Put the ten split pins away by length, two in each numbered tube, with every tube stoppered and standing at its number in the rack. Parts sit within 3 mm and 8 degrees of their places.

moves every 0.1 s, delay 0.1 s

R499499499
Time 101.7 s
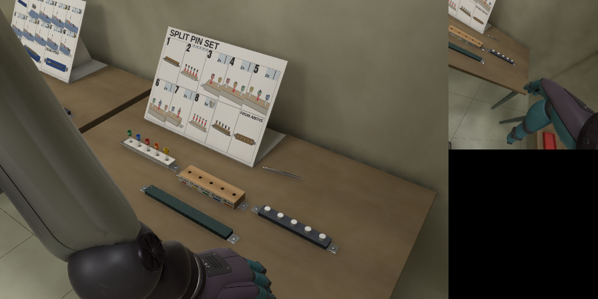C538 R495621322500600500577500563096t515488623i521606624m504606625r487607622l472604602e436494321

B505501500
B517505500
B532509500
B542512500
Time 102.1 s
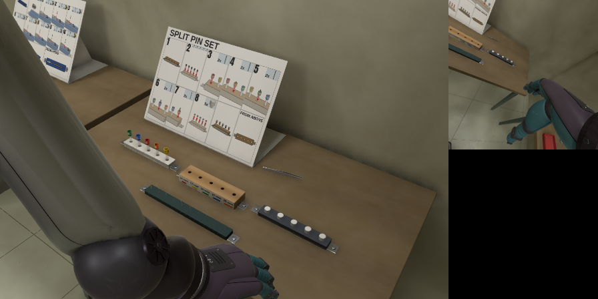C538 R497621324500600500577500563096t515488623i521606624m504606625r487607622l472604602e438494323

B541511500
B530508500
B514504500
hold
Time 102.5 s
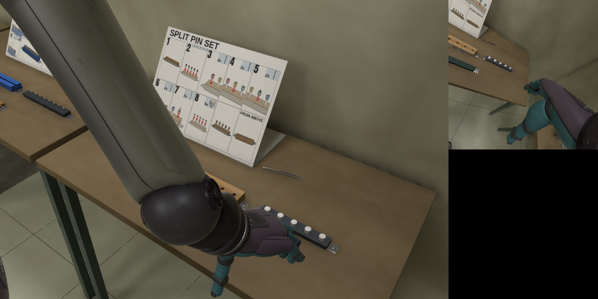C538 R508622339500600499577501564096t515488623i521606624m504606625r487607622l472604602e447494337

hold
hold
hold
hold
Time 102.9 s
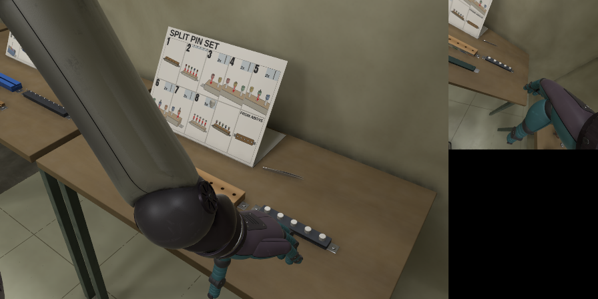C538 R507621338500600500577500563096t515488623i521606624m504606625r487607622l472604602e447494337

hold
hold
hold
Rm500499500
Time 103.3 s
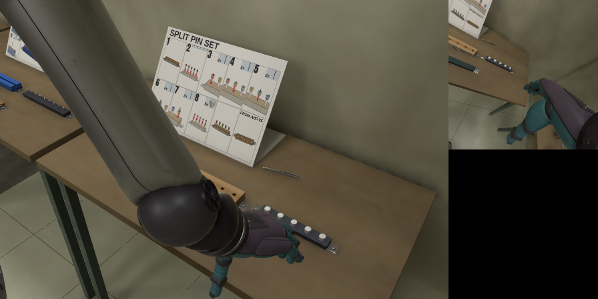C538 R507621338500600500577500563096t515488623i521606624m504606625r487607622l472604602e447494337

Ri498500500m500485500r500492501l500499501
Ri496500500m500453485r500462496l502480507
Ri495500500m501446465r502438471l505448498
Rm502460454r502448450l507438471
Ri498500500m502484466r503476452l505461452
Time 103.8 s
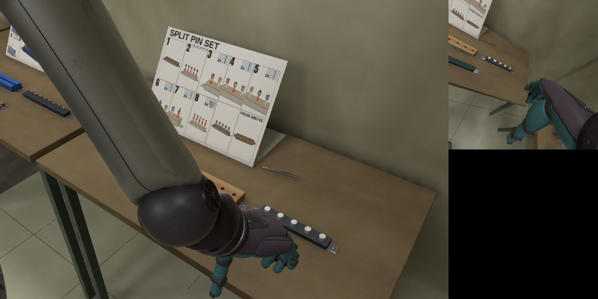C538 R507621338500600500577500563080t515488623i517606624m504560609r487564615l474578609e447494337

Rr501496474l502488463
Rm501499494l500501484
Rr500500498
R496502507t500511501i500489501r500500499l500500498
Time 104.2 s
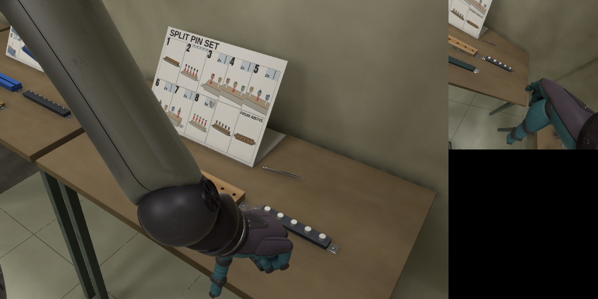C538 R507621338500600500577500563072t515488623i515605624m506544575r490540567l479539562e447494337

R491506521500498500500
R484510538500497500500t500513500i500487499
R479514552501497499500t500510496i500487488
R475516560501497499500t500512490i500485483
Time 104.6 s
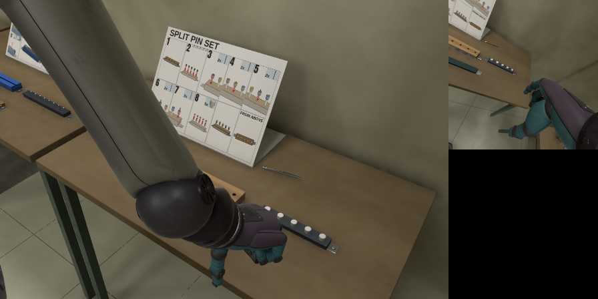C538 R505623344500600500576500565054t515500624i515593625m507544574r490540566l478539560e447494340

R473518563501497499500t501512484i501489486
R472518564500497499500t501510486i501490493
R472518563500496500500t501511492i501490499
R472518563t501510497i501495500
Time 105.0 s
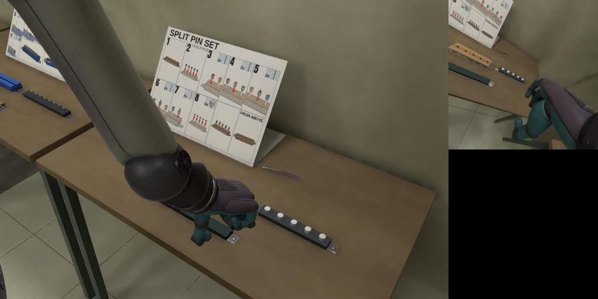C538 R496629364501600501574499567029t516515609i516575608m507544574r490540566l478539560e443497351

R473518563501497499500t500504499i500496500
R473518563501497499500t500501500i500498500e465524554
R473518563501496499500e458527554
R474517563501496499500t500503500e453530552
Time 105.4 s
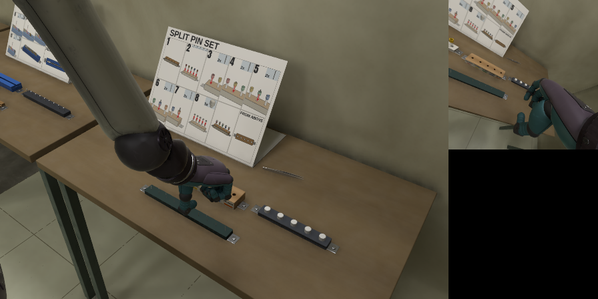C538 R486636388501600501571499570018t517523607i517568608m507544574r490540566l478539560e431505371

R475517564501497499500t500502499i500497499r500500499l501500499e453531546
R475517564501497499500t500503500i500500499r500500499e450533542
R475517563501497499500i500501500r500501500e449536538
R475517562501497499500r500500501e448538533
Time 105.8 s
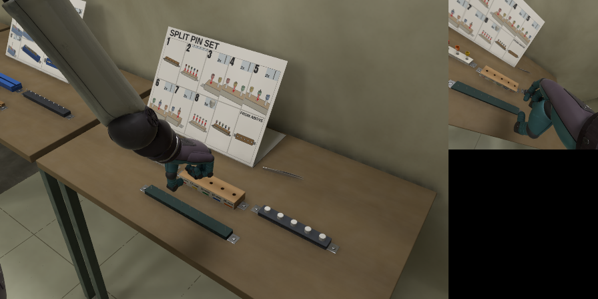C538 R478641407501600502569498573014t517525606i517566607m507544574r490540566l479539559e419513382

R475517561501497499500e453537527
R474518561501497499500e459536522
R474519562501496499500e469532517
R474519562e475532515
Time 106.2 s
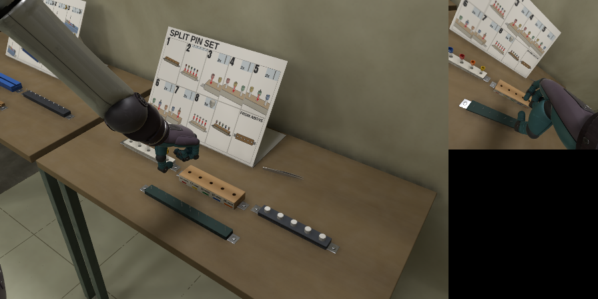C538 R469647428502600502566497575014t517527607i517568608m507544574r490540566l479539559e404524391

R474518562501497499500e484529512
R473517563501497500500e493526511
R473517564501496500500e503524510
R475518563501496499500e510525510
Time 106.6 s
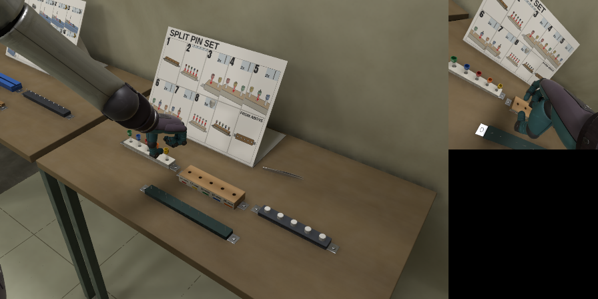C538 R460654449502600503563496577014t517527607i517568608m507544574r490540566l479539559e398534395

R477521560501497499500
R481524548501497499500
R488525529501497500500
R494521512501497500500
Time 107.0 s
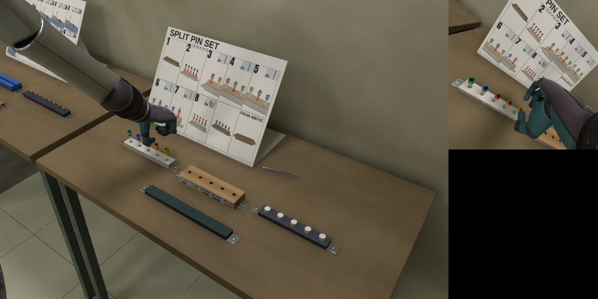C538 R452661470503600503560496580014t517527607i517568608m507544574r490540566l479539559e402542399

hold
R499504500
R500500499
hold
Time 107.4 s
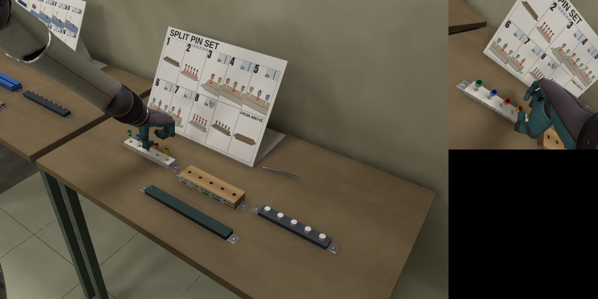C538 R450667473503600504558495581014t517527607i517568608m507544574r490540566l479539559e402548400

hold
hold
hold
R500498497
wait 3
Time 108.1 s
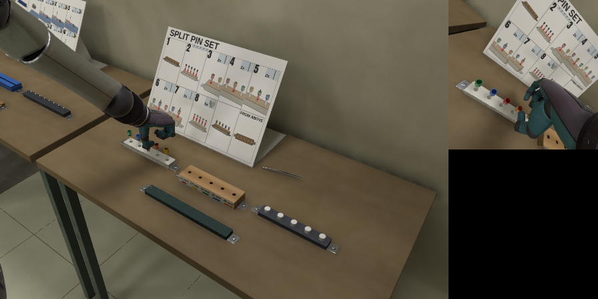C538 R451666473503600504558495581014t517527607i517568608m507544574r490540566l479539559e402548400

hold
R500503498
R499507497
R499511497
R499512497
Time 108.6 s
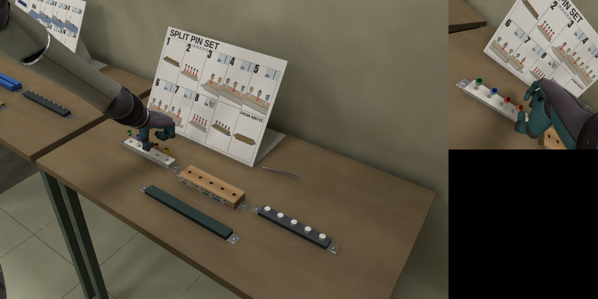C538 R451668472503600504558495581014t517527607i517568608m507544574r490540566l479539559e402549401

R499510498
R499506499
hold
hold
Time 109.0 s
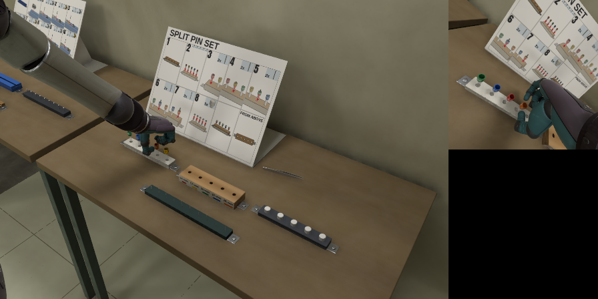C538 R450671472503600504558495581014t517527607i517568608m507544574r490540566l479539559e400553401

hold
Rt501505500i501495500
hold
Ri500495500
Ri500495500
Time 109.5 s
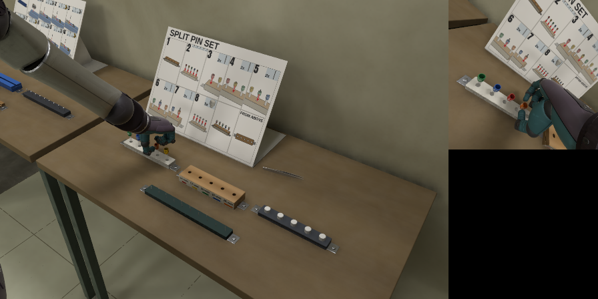C538 R450671472503600504558495581008t518531607i518563608m507544574r490540566l479539559e400553401

Rt500501500i500495500
Rt500502500i501495500
Rt500503500i501495500
Rt500500499i500499499
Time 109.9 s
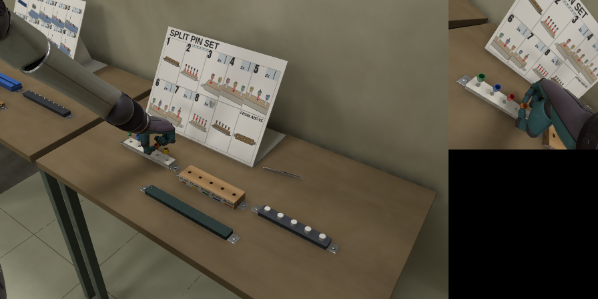C538 R450671472503600504558495581004t518532607i518559608m507544574r490540566l479539559e400553401

Rt500502498i500498498m500500499r500500498l500501499
Ri500497498m500500497r500500497l500500497
R500498498t501504498i501496498r500500497
R500491498m500500497r500500497l501500497
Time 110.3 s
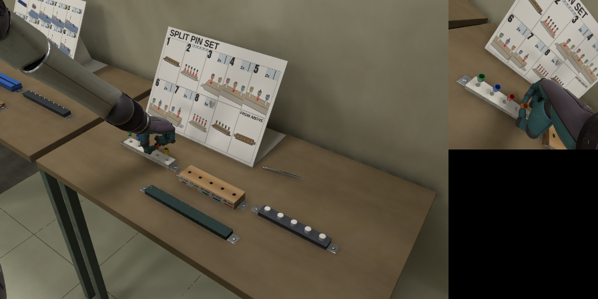C538 R450671472503600504558495581002t518533606i518558608m507544573r490540565l479539558e400553401

R500481498t500503499m500500497r500500497
R501465497m500500497r500500497l501501498
R504454495i500496499m500500497r500500497l500501498
R518459483t500501499i500497499m500500497r500501498
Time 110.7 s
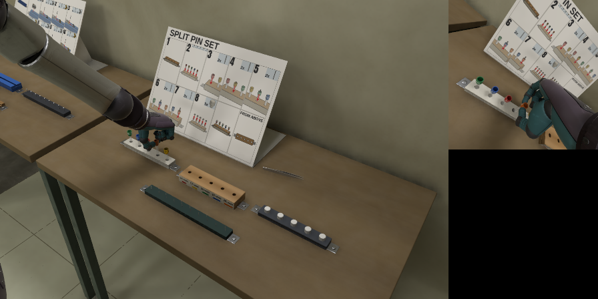C538 R450666472503600504558495581002t518534606i519557607m507544569r490540561l479539555e401548400

R535472470m500500499
R548488458500500500500r499501500l500500501
R554496455m500500501r499501501
R555500454e522501499
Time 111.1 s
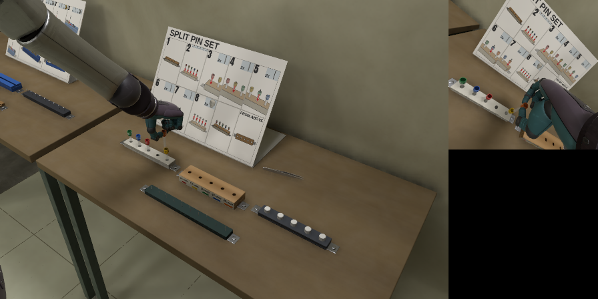C538 R460656465503600504558495581002t518534606i518557608m507544566r490541559l479540554e406538397

R555500455e528502499
R555500455e533501497
R554500455e535502496
R554499456e537502494
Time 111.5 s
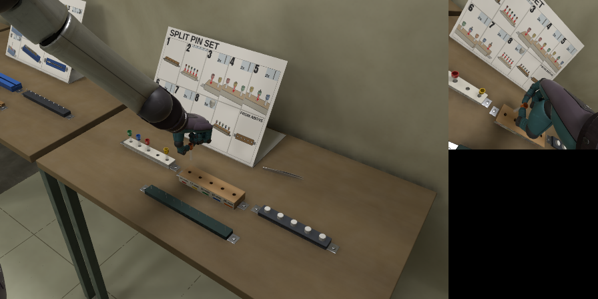C538 R478656450503600504558495581002t518534606i518557608m507544567r490541560l479540554e414538397

R553500457e539505493
R550505460e538510494
R545513464e535516495
R530521475
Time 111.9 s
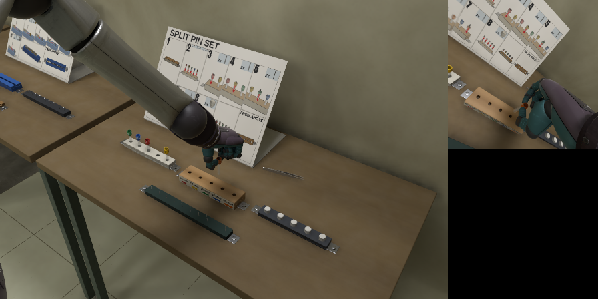C538 R496656437503600504558495581002t518534606i518557608m507544567r490541560l479540555e426539395

R515525486
R504519495
hold
hold
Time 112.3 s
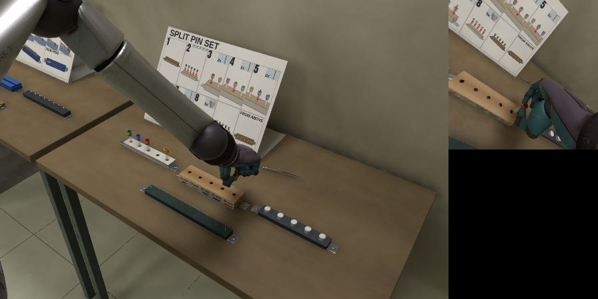C538 R504664431503600504558495581002t518534606i518557608m507544567r490541560l479540555e433547395

hold
hold
R499502499502500498500
R499505499503500497500
R498508499
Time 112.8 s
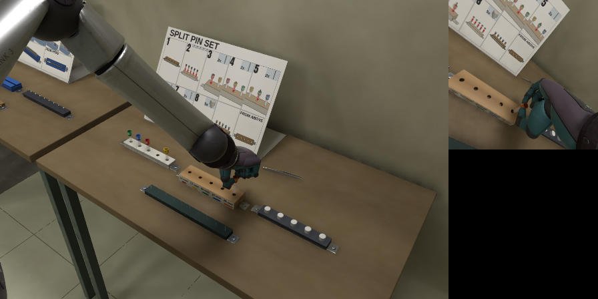C538 R504665431503600505558494581002t518534606i518557608m507544567r490541560l479540555e432548396

R499508498
R500509498
R500509498t500501500m500500501
R500508498t500501500i500499500m500500501
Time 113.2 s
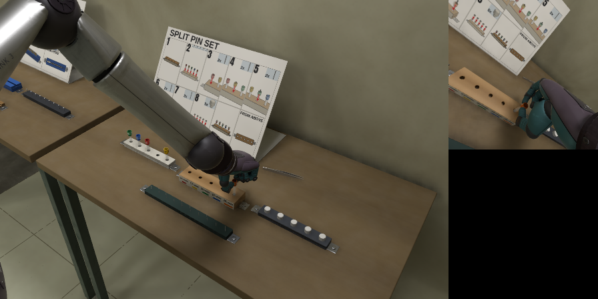C538 R504668431505600507558491581002t518534606i518557608m507544567r490541560l479540555e431552397

Rt500499500i500501500m500500499
R500502498t500497500i500503500m500500499
Rt500495500i500505499
Rt500491501i499510499m500500503r500500502l500500502
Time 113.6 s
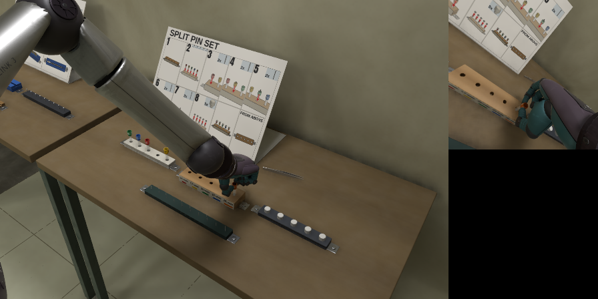C538 R504670431505600507558491581004t518532606i518559608m507544567r490541560l479540555e431554398

Rt500495500i499507500m500500505r500499503
Rt499498500m499500506r500499504l500500503
hold
Rr500500502
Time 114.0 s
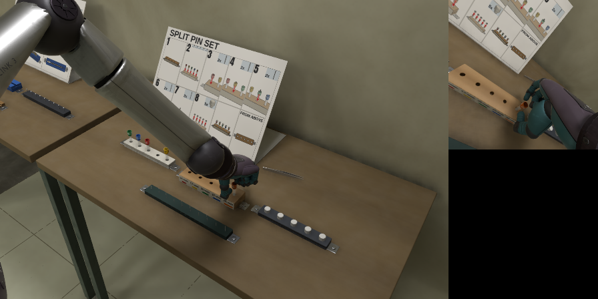C538 R504670431505600507558491581015t518525607i517567608m507544572r490540563l478540557e431554398

Rm500500501r500500502l500500501
R497492501
R492480504
R481475513l501499501
R466481526
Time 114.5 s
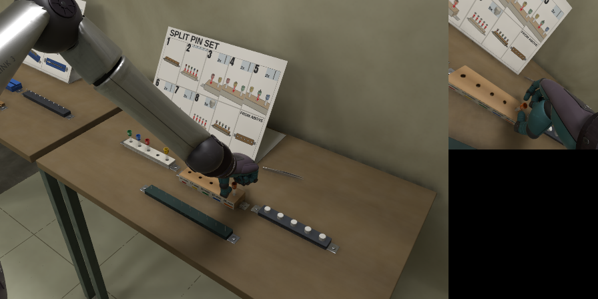C538 R503668431505600507558491581015t517526607i517568608m506544574r490540566l478540559e430552398

R452491536
R444497542499500501500
R441498543e461494505
R441498544e464494503
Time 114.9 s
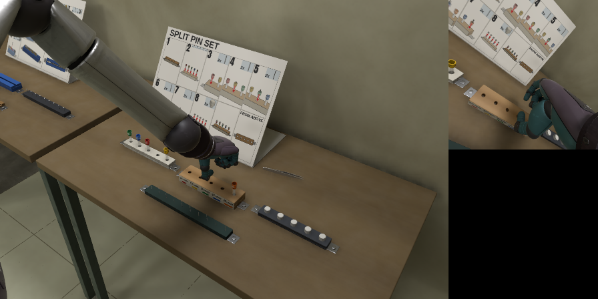C538 R490663441505600507558492581015t517526607i517568608m506544574r490540566l479539559e419547399

R442497545
R441498544
R442499543
R442500541499500501500e470505501
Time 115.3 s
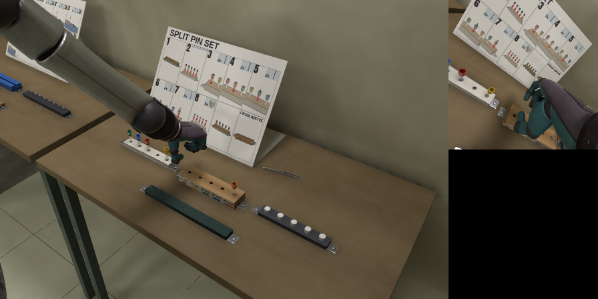C538 R468663458505600506558492581015t517526607i517568608m506544574r490540566l479539559e403546400

R444500542e478504500
R444499543
R446502542
R449508539e496514503
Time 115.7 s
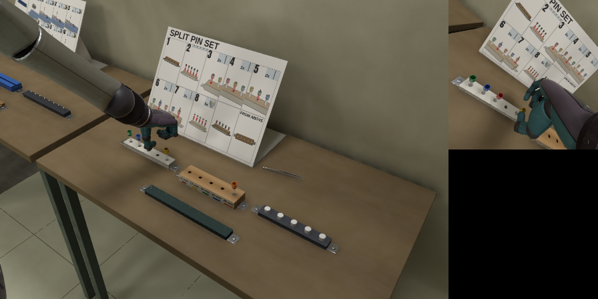C538 R451663470504600505558494581015t517526607i517568608m506544574r490540566l479539559e398547400

R461517530e498523505
R476523518500500501500e500526505
R490522507e501523504
R498514501e500515502
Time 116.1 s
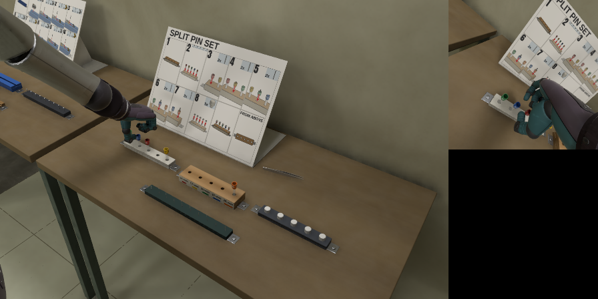C538 R436668482504600505558494581015t517526607i517568608m506544574r490540566l479539559e397552401

Re500508501
hold
hold
hold
